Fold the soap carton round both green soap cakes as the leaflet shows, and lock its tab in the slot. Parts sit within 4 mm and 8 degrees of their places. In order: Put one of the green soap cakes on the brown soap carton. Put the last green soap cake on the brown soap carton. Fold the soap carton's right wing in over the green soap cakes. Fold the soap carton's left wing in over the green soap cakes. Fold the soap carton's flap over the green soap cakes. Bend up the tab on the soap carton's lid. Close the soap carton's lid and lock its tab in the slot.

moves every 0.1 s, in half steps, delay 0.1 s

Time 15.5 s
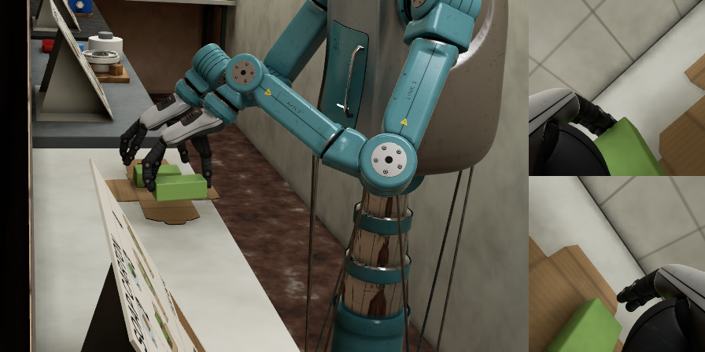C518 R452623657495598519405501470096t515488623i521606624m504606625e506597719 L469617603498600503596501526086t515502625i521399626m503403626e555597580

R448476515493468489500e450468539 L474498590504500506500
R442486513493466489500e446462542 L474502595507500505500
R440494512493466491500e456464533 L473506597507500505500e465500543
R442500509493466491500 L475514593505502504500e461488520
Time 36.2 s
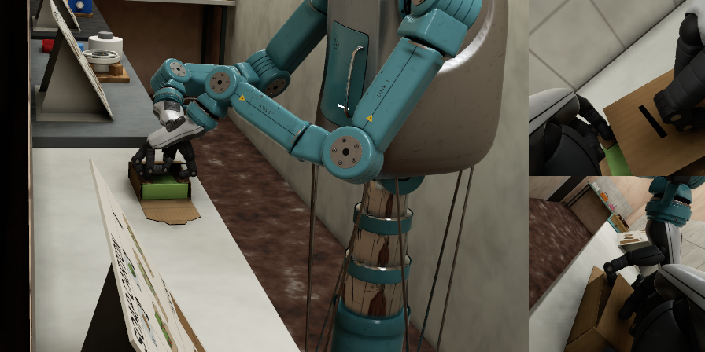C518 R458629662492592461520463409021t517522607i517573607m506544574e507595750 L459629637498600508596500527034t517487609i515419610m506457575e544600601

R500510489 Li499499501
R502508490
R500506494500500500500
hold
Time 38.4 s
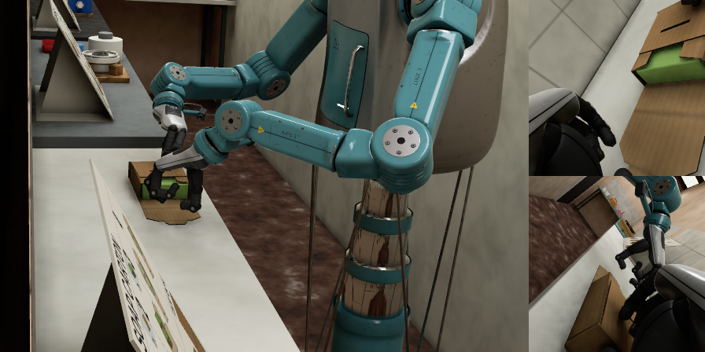C518 R458630660488591461525464410021t516522607i517572607m506544574e507595748 L466632604490600501593510466018t516476606i517431606m506457573e558588565

L501520492496526505500
L499510496499516504500
Ri499501502
L500502500500502500500
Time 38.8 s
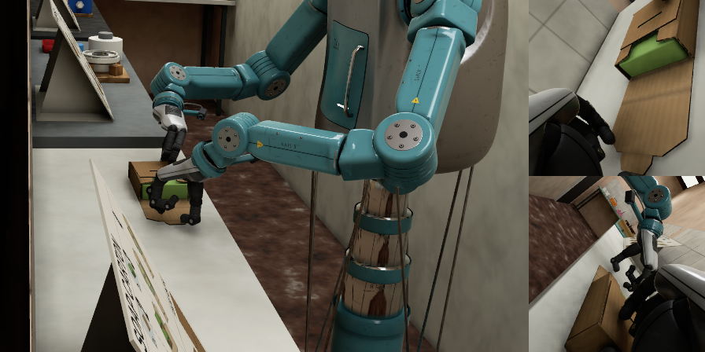C518 R458630660488591461525464410021t516522607i517573607m506544574e507595748 L466636602487599500587512452021t516478606i517428608m506457574e559585562

hold
hold
L501510498501500503500
L503518499
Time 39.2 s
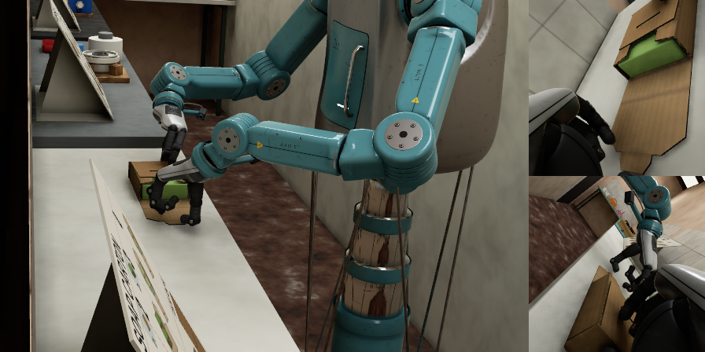C518 R458630660488591460525464410021t517522607i517572608m506544574e507595748 L466636602487599500587512451021t516478606i517428608m506457574e559585562

L502516501
L497506508
L496504511499500497500
L495502513498500495500
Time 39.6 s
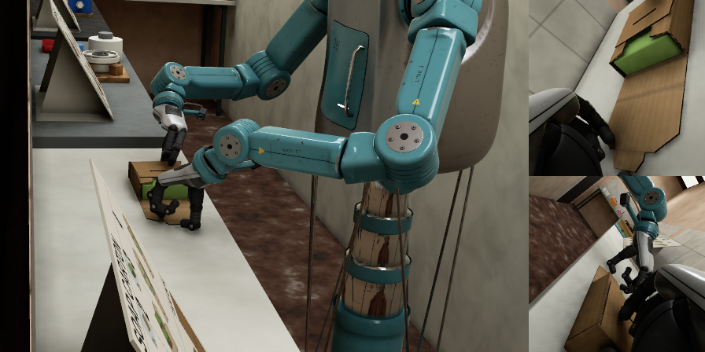C518 R458630660488591460525464410021t517522607i517572608m506544574e507595748 L466638603486599501586513451021t516478606i517428608m506457574e559586563

L496500511494500487500
L494498511490500479500t502500500
L494494511489498479500
Ri499501501 L496494511489498479500t503499499
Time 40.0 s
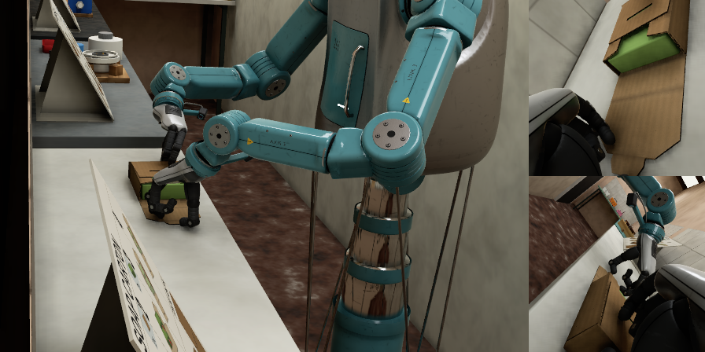C518 R458630660488591461525464410021t517522607i517572608m506544574e507595748 L466638604497600495587500451022t515479607i517428608m506457574e554586564

L496494511492498482500t504499499
L495496513493498485500t504498499
L495496515494498487500t504498499
L496496518493500489500t505497499
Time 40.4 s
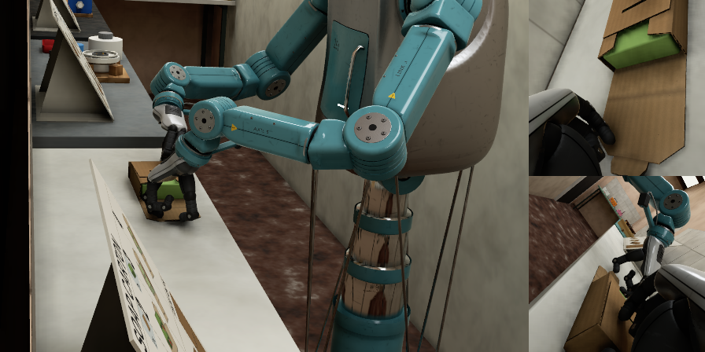C518 R458630660488591461525464410021t516522607i517572608m506544574e507595748 L466637605509599488587486452023t515480607i517428608m506457574e547584567

L495498519t505497498
Rt500500499 L495502519
Ri499502501 L496508518503498503500t505496499
L498510512504498506500
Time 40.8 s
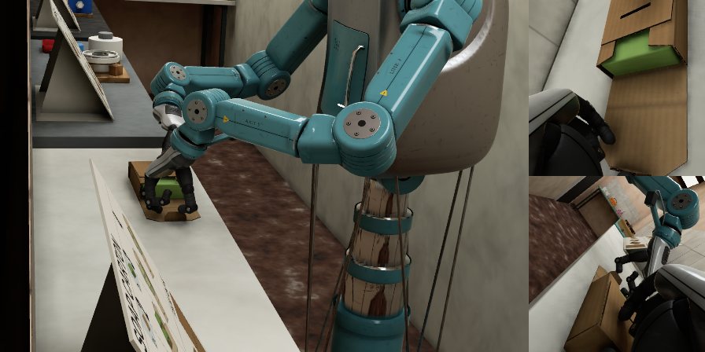C518 R458630660488591461525464410021t516522606i517572608m506544574e507595748 L465636608512598486586483452021t518478605i517428608m506457574e543584569

L501510509507500511500
Rt500500501 L500508506509502516500t500500501
L501506504508502518500t499502502
L499506504507500515500t498502502
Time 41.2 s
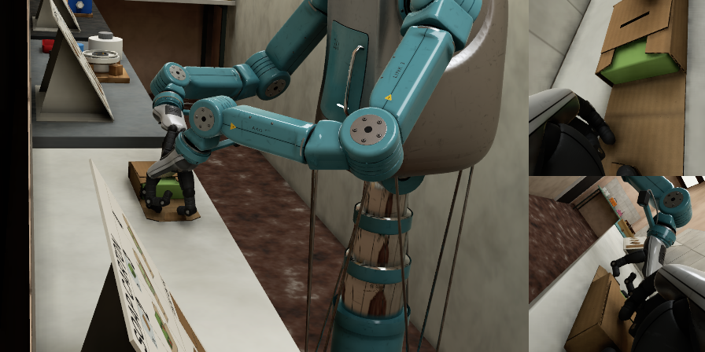C518 R458630660488591461525464410021t517522606i517572607m506544574e507595748 L465637610504600491587493451018t520475605i517428608m506457574e546586569

L501506503509500516500t498503502
L502506501510500519500t498502501
Ri500501501 Lt498502501
L500504500502502505500t498502501
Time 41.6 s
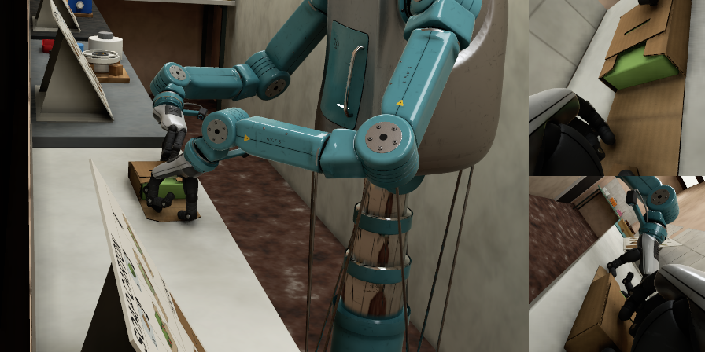C518 R458630660488591461525464410021t517522607i517572607m506544574e507595748 L464638611492600498587506451020t518477606i517428608m506457574e553588568

L498504499t498502501
L499504497500500500500
hold
hold
hold
Ri500501502
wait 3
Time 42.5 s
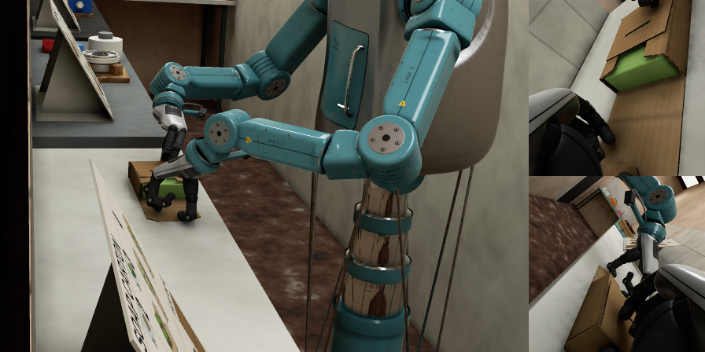C518 R458630660488591461525464410021t517522607i517572608m506544574e507595748 L464638611490600498587507451021t517478606i517428608m506457574e553588567

hold
hold
hold
hold
hold
hold
Ri499501501
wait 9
L501504498501500498500
L499500496498500493500
L502496490495500490500
L503492486
L504496482501500503500
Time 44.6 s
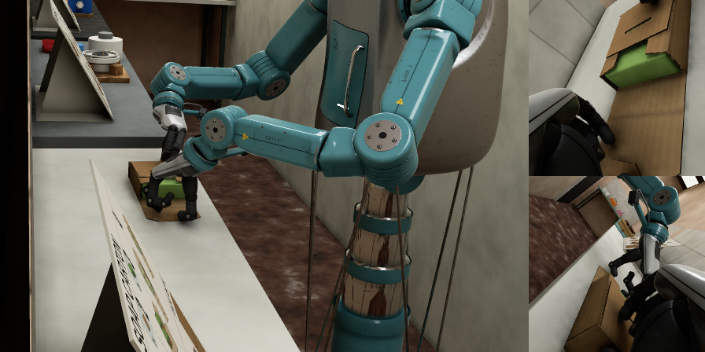C518 R458630660488591461525464410021t517522607i517572608m506544574e507595748 L465637609495600496587502451022t516479607i517428608m506457574e552587567

L505498481507500511500t501500500
L506502483508500513500t501499499
L503502491505500510500
hold
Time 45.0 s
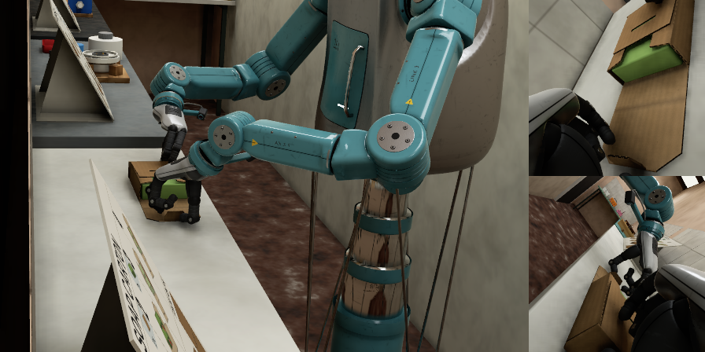C518 R458630660488591461525464410021t517522607i517572608m506544574e507595748 L466637606488599500587510451022t517479607i517428608m506457574e556586564

hold
hold
hold
L499506502503500503500
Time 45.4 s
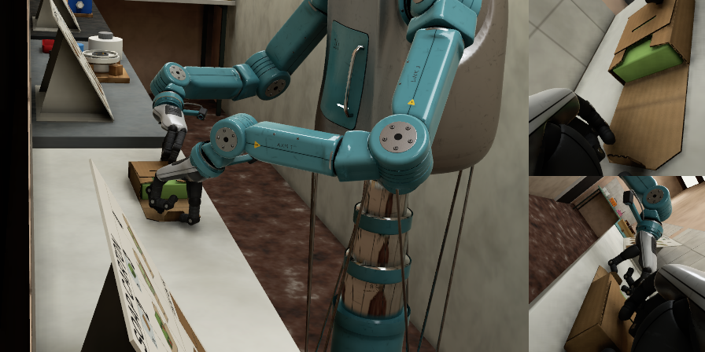C518 R458630660488591461525464410021t517522607i517572608m506544574e507595748 L466637606487599500586511451021t517478606i517428608m506457574e557586564

L498510506504500506500
L498510512502500505500
L495502515
Ri500500501 L496492511
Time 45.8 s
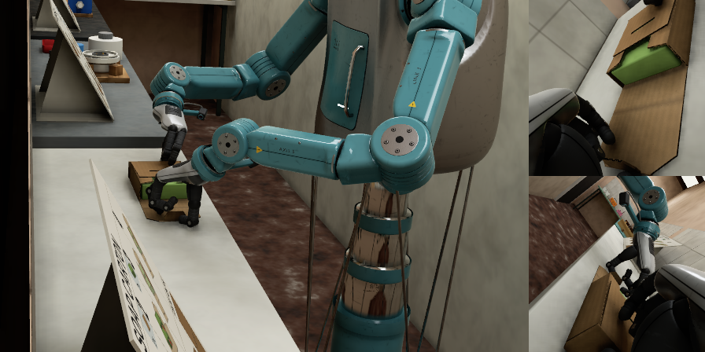C518 R458630660488591461525464410021t517522607i517572608m506544574e507595748 L465638608484599502586515451021t516478606i517428608m506457574e558587565

L498482506
L497472508
L496466511
L496464516
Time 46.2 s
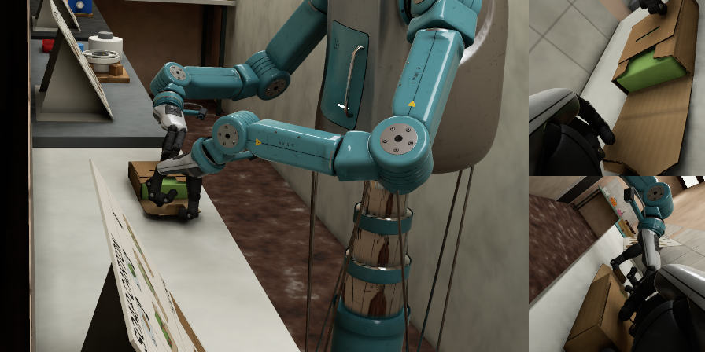C518 R458630660488591461525464410021t517521607i517572607m506544574e507595748 L465634608484599502586515451022t515479607i517428608m506457574e558587565

Rt500501499 L494466521t502498500
L490468526t503498500
L490472526t504498500
L497478509
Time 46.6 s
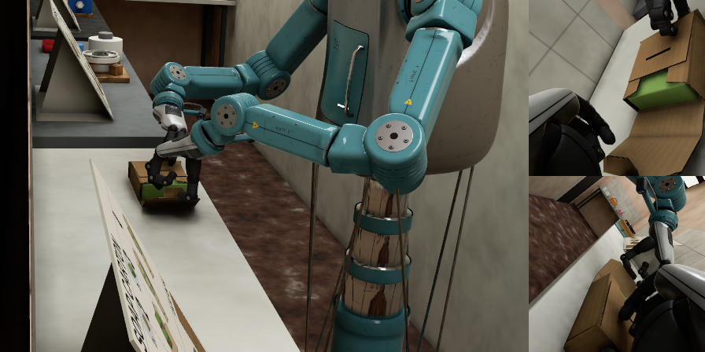C518 R458630660488591461525464410021t517521606i517572607m506544574e507595748 L464627612484599502586515451022t515480607i517428608m506457574e555586565

L502484490t504500500i500497500
L496496477502498505500t502507503i499492503
L485510476505500510500t500515511i499487511
L489524483t497513512i499492510
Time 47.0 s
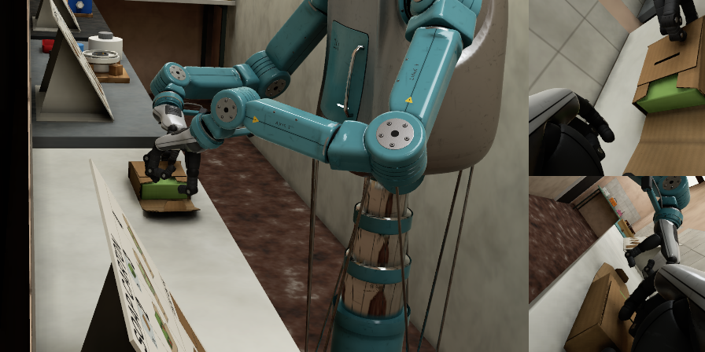C518 R458630660488591461525464410021t517522606i517572607m506544574e507595748 L463625610482598503586517452028t519483609i516422611m506457574e555585564

L497530490t496508508i500496506
Rt500501500 L498534499t496502503i500498503
L496530505
L496518505t501500500
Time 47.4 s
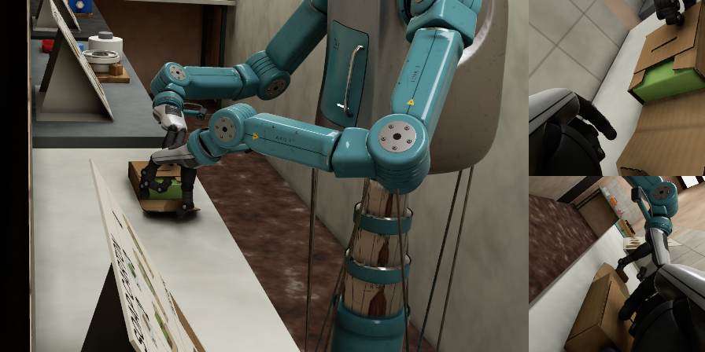C518 R458630660488591461525464410021t517522606i517572607m506544574e507595748 L461631609480598504585520452043t514493620i515414620m506457574e557586564

L499508502
hold
Ri499500502
hold
L499502502
Ri500501501 L498500506
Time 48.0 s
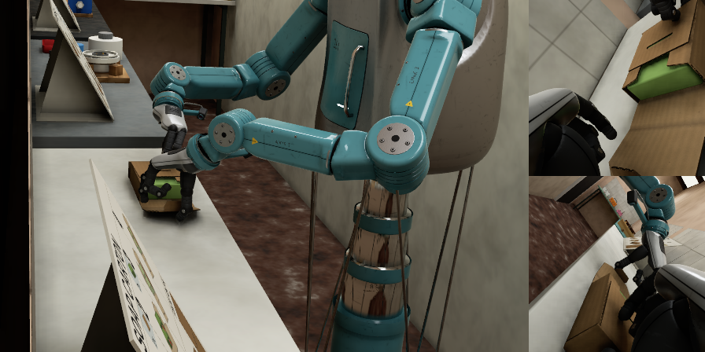C518 R458630660488591461525464410021t517522606i517572608m506544574e507595748 L461633609480598504585520452043t516493619i515413621m506457574e556587565

L495478515
L491448524
L486432539
L483430553t500499500
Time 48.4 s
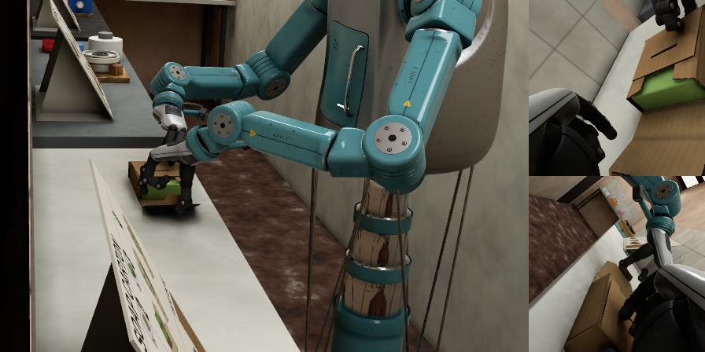C518 R458630660488591461525464410021t517522606i517572608m506544574e507595748 L460628612480598504585520451044t515494619i515413621m506457574e555587566

L481440565
L478456571
L478472571t500499500
L479484569
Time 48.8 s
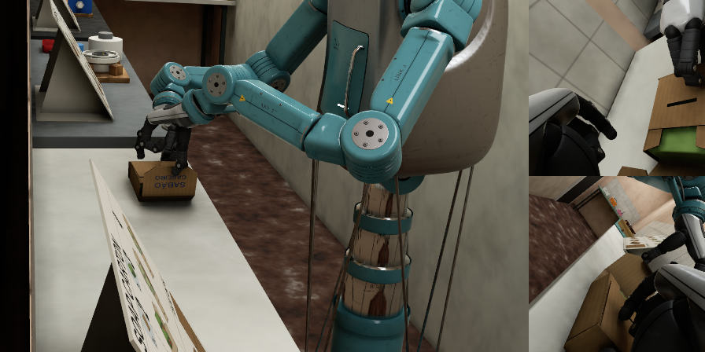C518 R458630660488591461525464410021t517522606i517572608m506544574e507595748 L457615625480598504585520451043t515493619i515413621m506457574e545587572

L480498567
L481510565
L482520555
L486524544
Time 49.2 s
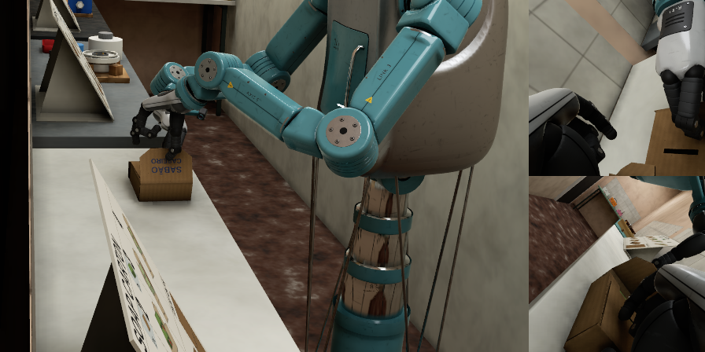C518 R458630660488591461525464410021t517522606i517572608m506544574e507595748 L452614640480598504585519452043t515493619i515413621m506457574e538589582

L490522533
L493518525
L493516519t502500499
Ri500500501 L495516513
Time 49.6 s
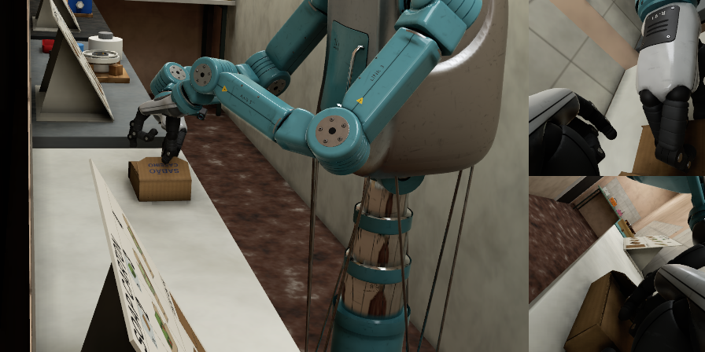C518 R458630660488591461525464410021t517522606i517572608m506544574e507595748 L450618647480598504585519451043t514493619i515413621m506457574e535591589

L497512508
Lt501500500
hold
hold
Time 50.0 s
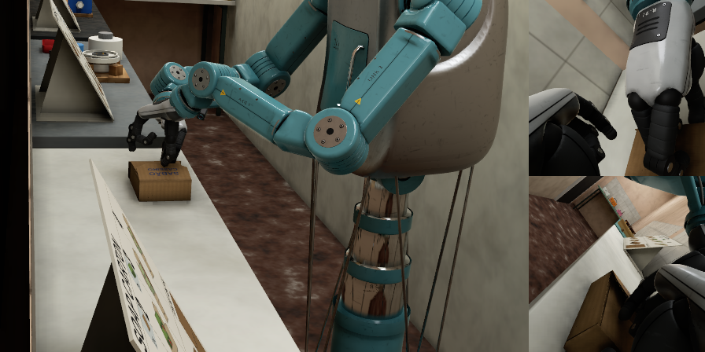C518 R458630660488591461525464410021t517522606i517572608m506544574e507595748 L450620649480598504585520451043t515493618i515413621m506457574e535591591

L500508500
L499514502
Rt500501500 L499518502t500500501
L499516502
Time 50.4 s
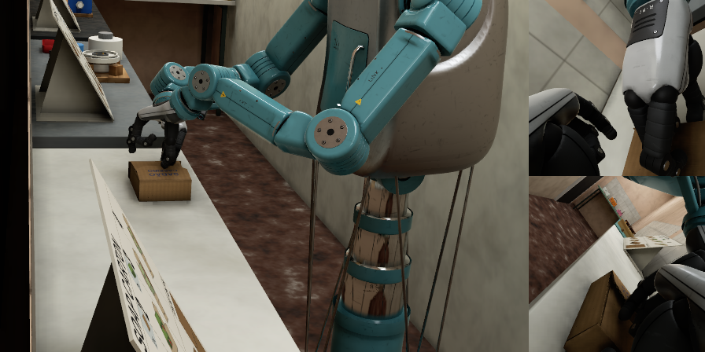C518 R458630660488591461525464410021t517522606i517572608m506544574e507595748 L450622649480598504585520451043t516493619i515413621m506457574e535592591

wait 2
Lt501501500
hold
R500502500
R499492508 L499494497e496496492
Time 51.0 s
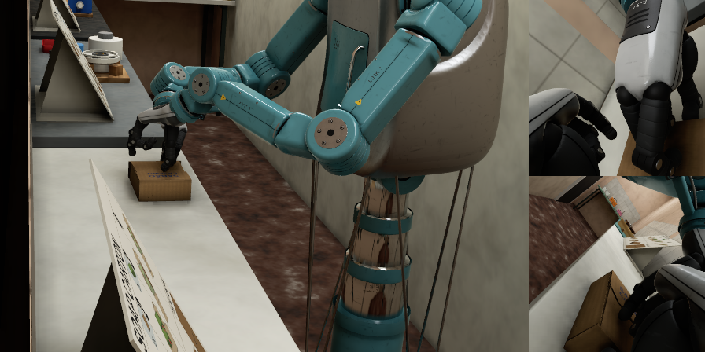C518 R458630660488591461525464410021t517522606i517572608m506544574e507595748 L450623650480598504585519451043t515493619i515413621m506457574e535592591

R496478516503502499500t500498500i499503500 L501478498t501503503i500497504e493492489
R494466521510512495500t498491503i498508502 L503458497t496508505i500491505
R495458526519522490500t498487510i498513510 L511446493t499512504i500490504
R500448536522528487500t499486515i499513516 L529434479t500514501i500488500
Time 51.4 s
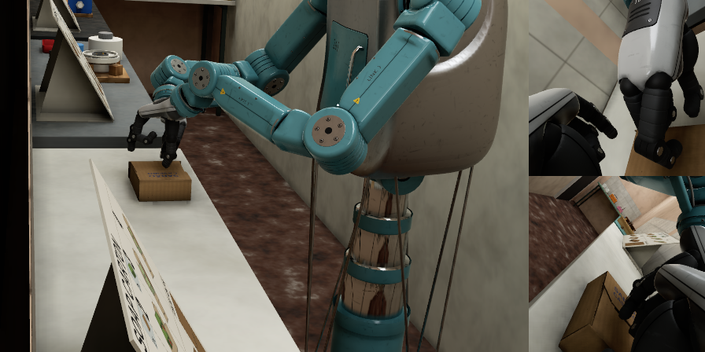C518 R458626663488593464522467408026t516519607i516576609m506544574e506594751 L450619649480598504585520451050t515497622i515408625m506457574e534591590

R502440548522528487500t501483514i500515513 L548428466t502510499i500491498
R506440553522528487500t502482507i501512506 L561432461t501506499
R509444552522530487500t501485501i501510500 L566444458
R508454543522530487500t500492499i501509498 L559460462
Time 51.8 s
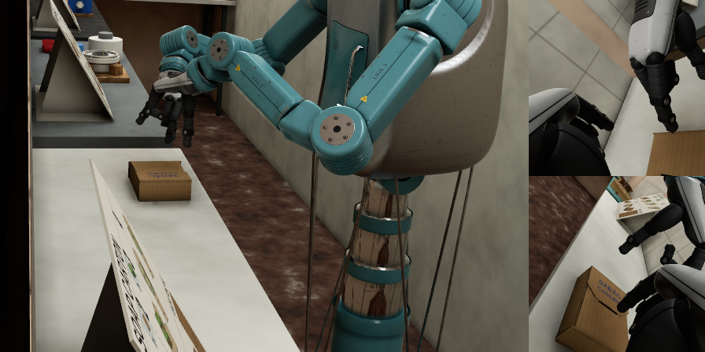C518 R458615673492598482500482402057t516498624i515596626m506544574e504589759 L459604643479598504585520452070t515511623i515395624m506457574e537589582

R507466532520526486500t498495499 L548472468
R504482518513516492500i500504499 L528486482
hold
hold
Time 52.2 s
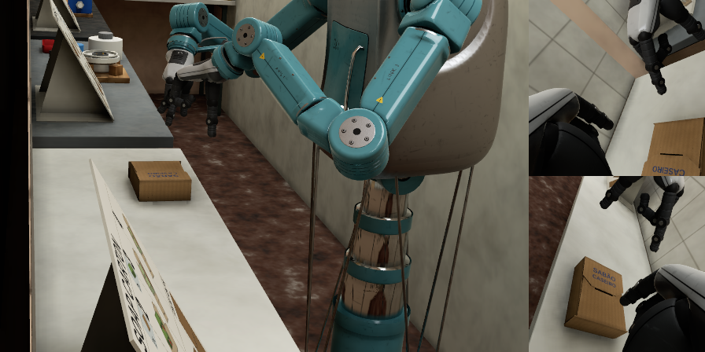C518 R460607681497600496481496402071t515488623i516605624m506544574e501585762 L469598637479598504585520452072t515512623i515395624m506457574e542587574

hold
hold
hold
hold
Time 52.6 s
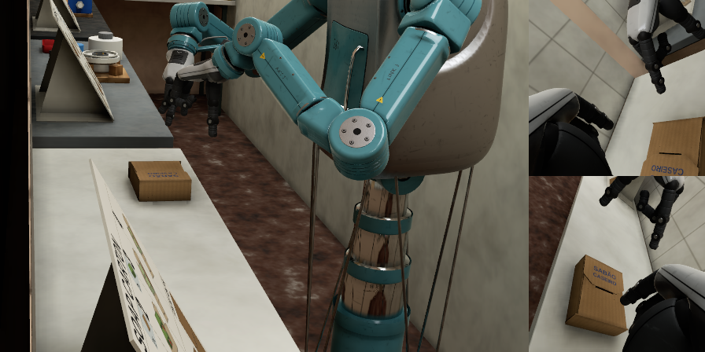C518 R460607681498600497481496402072t515488623i515606624m506544574e501585762 L469598637480598504585520452072t515512623i515395624m506457574e542587575

hold
hold
hold
hold
